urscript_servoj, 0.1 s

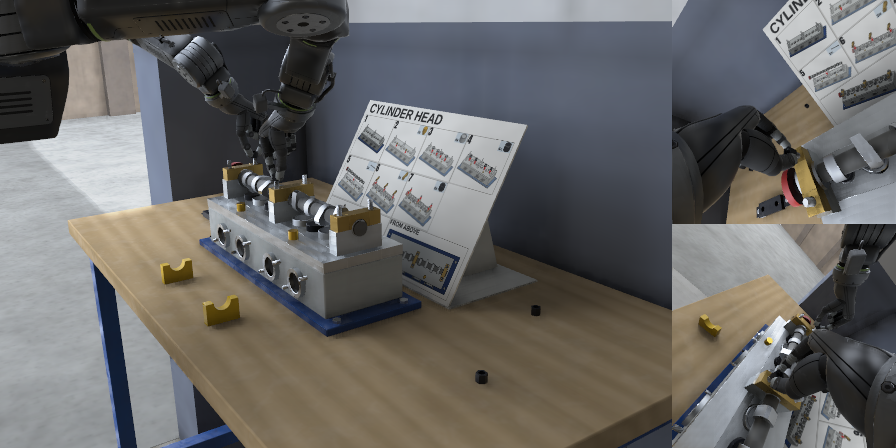R joints 97 39 -115 106 113 -36 -39, 451 -48 185, 0 0 -100, 0 100 0, 2, tips 13 30 104, 13 50 105, 6 38 53, -8 36 47, -18 35 43. L joints 94 45 -113 120 43 -72 98, 503 154 184, 0 0 -100, -99 -16 0, 2, tips 13 -29 104, 13 -50 105, 5 -37 53, -9 -36 47, -18 -35 43. Torso joints 832. Base. Camera -41 -1058 442, 49 82 -30, 85 -52 -3
servoj([1.6949, 0.6722, -2.0148, 1.8551, 1.9781, -0.6323, -0.6787]) # right
rq_move(250) # right
set_thumb([0.013, 0.030, 0.104]) # right
set_index([0.013, 0.050, 0.105]) # right
set_middle([0.006, 0.038, 0.053]) # right
set_ring([-0.008, 0.036, 0.047]) # right
set_little([-0.018, 0.035, 0.043]) # right
servoj([1.6430, 0.7936, -1.9659, 2.1007, 0.7509, -1.2613, 1.7029]) # left
rq_move(249) # left
set_thumb([0.013, -0.029, 0.104]) # left
set_index([0.013, -0.050, 0.105]) # left
set_middle([0.005, -0.037, 0.053]) # left
set_ring([-0.009, -0.036, 0.047]) # left
set_little([-0.018, -0.035, 0.043]) # left
set_torso([0.832])
set_base([0.000, 0.000, 0.0000])

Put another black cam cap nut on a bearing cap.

servoj([1.6917, 0.6735, -2.0159, 1.8553, 1.9749, -0.6301, -0.6796]) # right
rq_move(255) # right
set_thumb([0.014, 0.041, 0.100]) # right
set_index([0.015, 0.039, 0.101]) # right
servoj([1.6394, 0.7926, -1.9666, 2.0993, 0.7467, -1.2598, 1.7046]) # left
rq_move(255) # left
set_thumb([0.015, -0.041, 0.100]) # left
set_index([0.015, -0.040, 0.102]) # left
set_ring([-0.009, -0.035, 0.047]) # left
set_base([0.000, 0.000, 0.0001])
